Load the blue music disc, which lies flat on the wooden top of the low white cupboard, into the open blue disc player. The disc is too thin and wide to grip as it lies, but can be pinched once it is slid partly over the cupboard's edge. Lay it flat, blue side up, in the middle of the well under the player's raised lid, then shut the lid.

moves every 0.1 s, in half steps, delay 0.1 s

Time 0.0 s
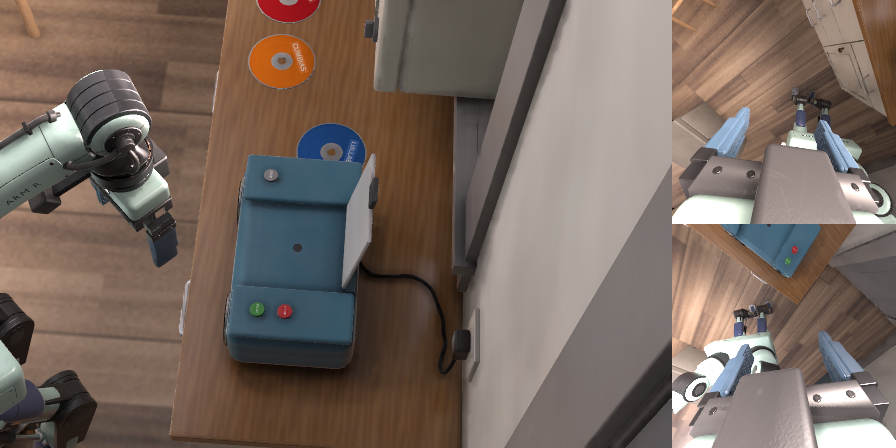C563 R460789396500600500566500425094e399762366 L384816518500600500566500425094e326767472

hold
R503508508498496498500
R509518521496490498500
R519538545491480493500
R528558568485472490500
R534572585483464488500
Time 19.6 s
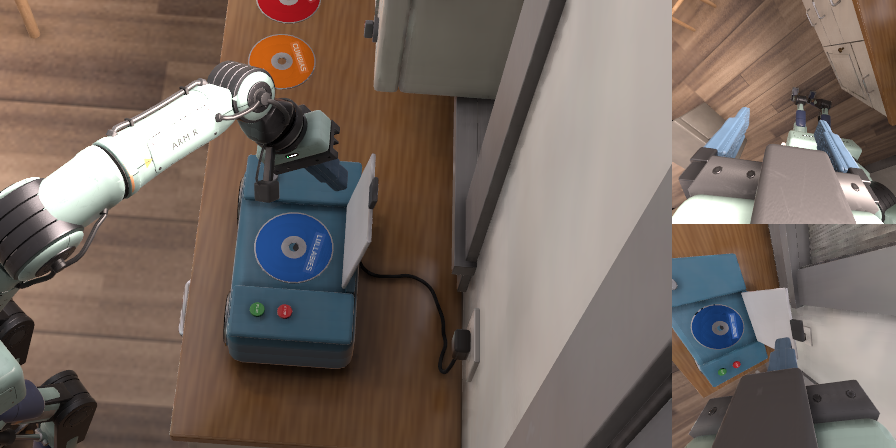C563 R522830436554584497584445495000e434775388 L384816518500600500566500425094e326767472

R581516494
R563532496
R538538499
R522532499
R508518499
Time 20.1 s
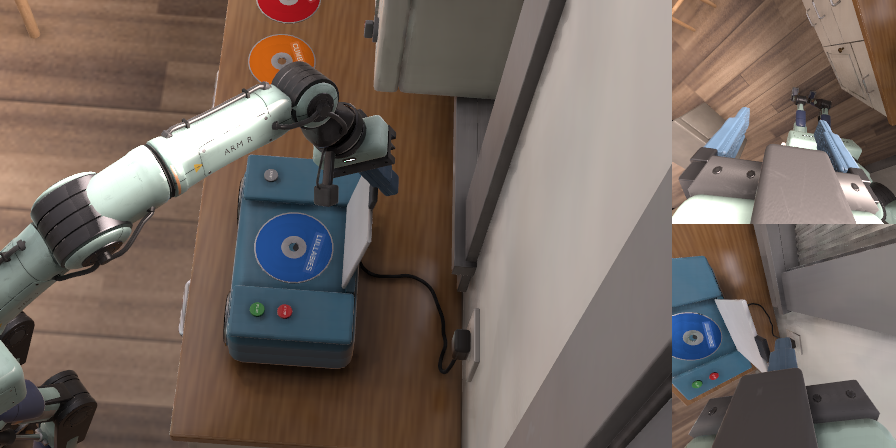C563 R538833435552585496585448495000e445786396 L384816518500600500566500425094e326767472

hold
hold
R500500500
hold
R498500500
R488502501
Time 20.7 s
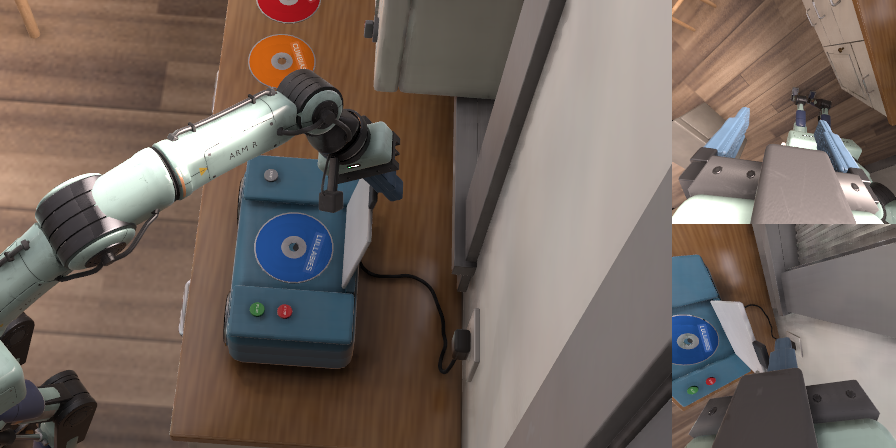C563 R539835435553585497585447494000e445787397 L384816518500600500566500425094e326767472

R473502503500500498500
R449502504
R427500505500500496500
R405506506499500496500
R390516507499500496500
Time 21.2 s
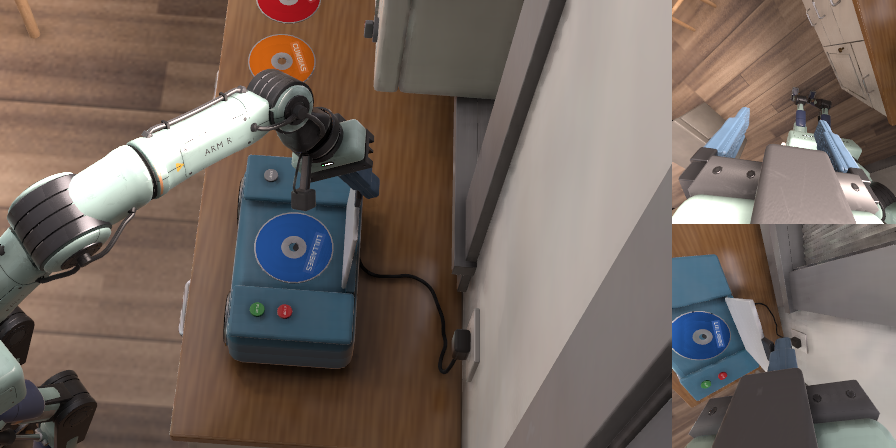C563 R529835436555584497583445494000e440780393 L384816518500600500566500425094e326767472

R384526508499500496500
R384538508500500496500
R390552509501500494500
R398566508499500494500
R408580507499500494500
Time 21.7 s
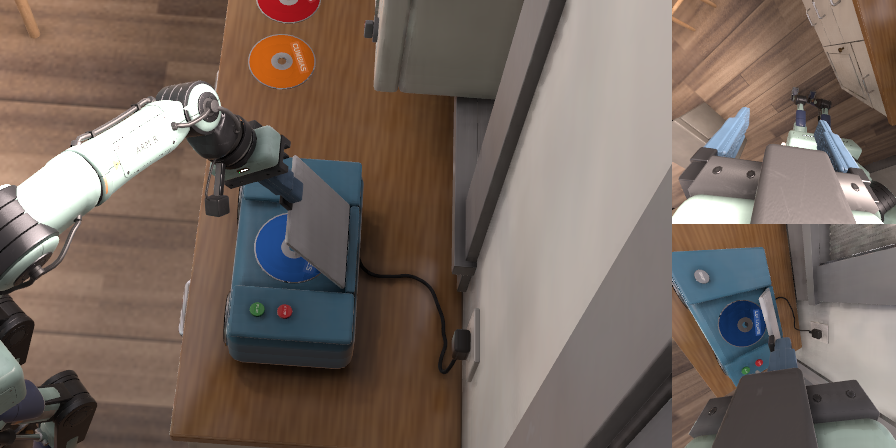C563 R503843438559581497581441495000e428771383 L384816518500600500566500425094e326767472

R419590506499500496500
R435596504500500496500
R449596504500500496500
R466588502500502496500
R476576501
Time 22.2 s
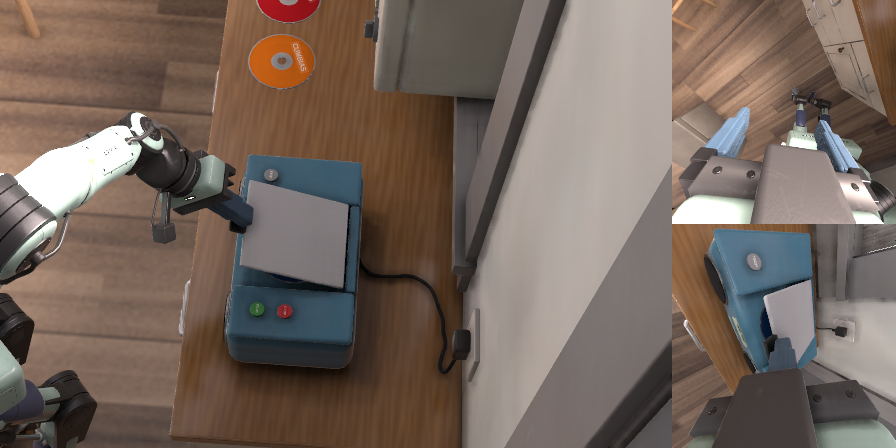C563 R487864439563578496578437495000e427771386 L384816518500600500566500425094e326767472

R488558501500500498500
R494544499500500498500
R498530500
R498520500
hold
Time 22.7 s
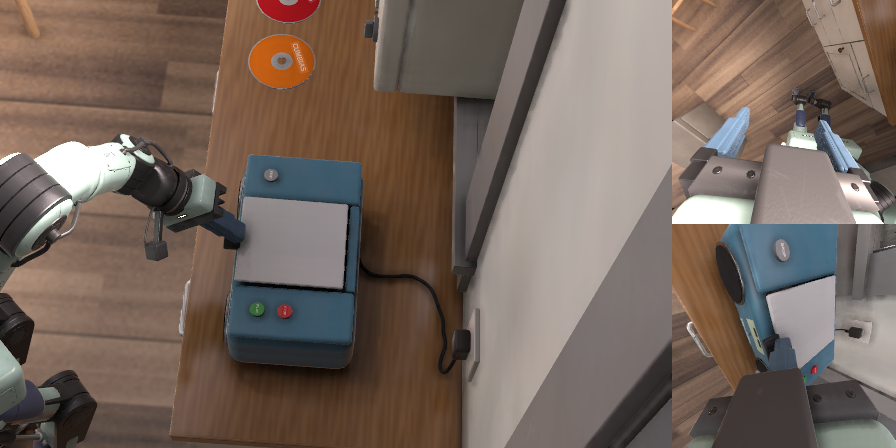C563 R485875439564577496576436495000e430774394 L384816518500600500566500425094e326767472

hold
hold
R500488500
R498468500
R488438503
R471416503
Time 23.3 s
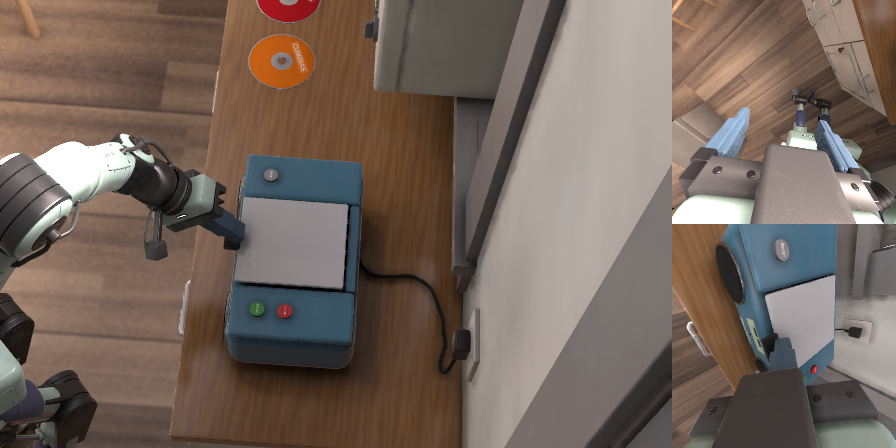C563 R485874439564577496577436495000e429773393 L384816518500600500566500425094e326767472

R457404503
R449404502498500500540
R451412504498500500540
R457424505498500500540
R468446502500500500540
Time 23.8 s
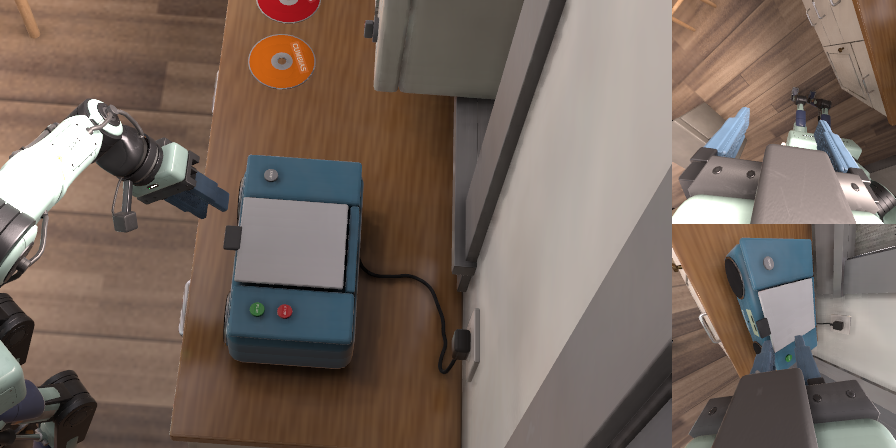C563 R475853439564577496576436495040e422768380 L384816518500600500566500425094e326767472

R480466502500500500538
R490484501
hold
hold
hold
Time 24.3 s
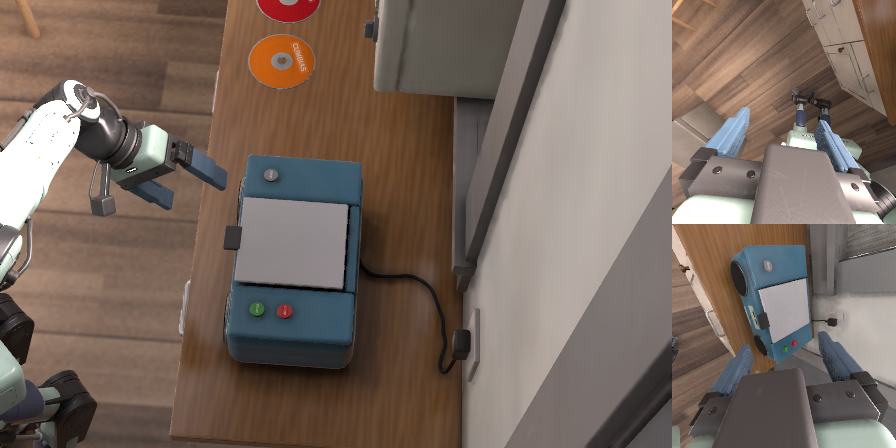C563 R471845440564577496576436495094e420767376 L384816518500600500566500425094e326767472

hold
hold
hold
hold
hold
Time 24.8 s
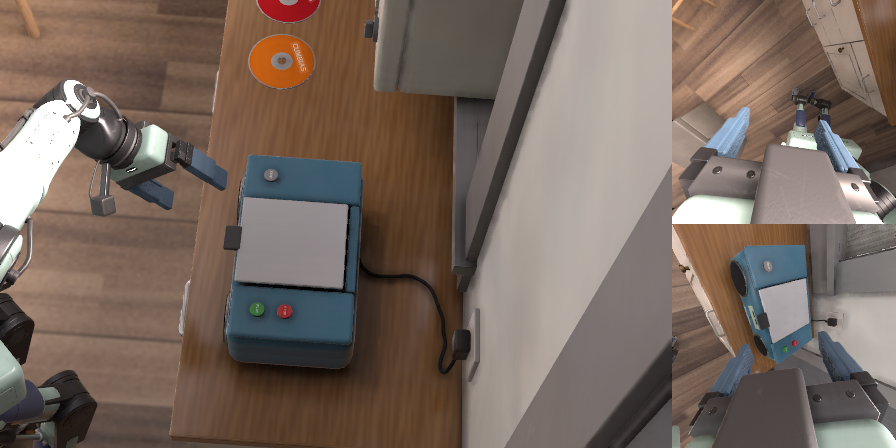C563 R471845440564577496576436495094e420767376 L384816518500600500566500425094e326767472

hold
hold
hold
hold
hold
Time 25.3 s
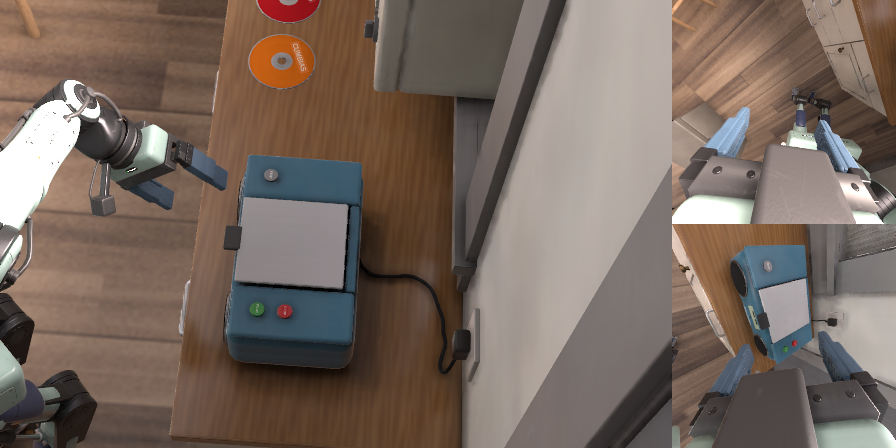C563 R471845440564577496576436495094e420767376 L384816518500600500566500425094e326767472

done
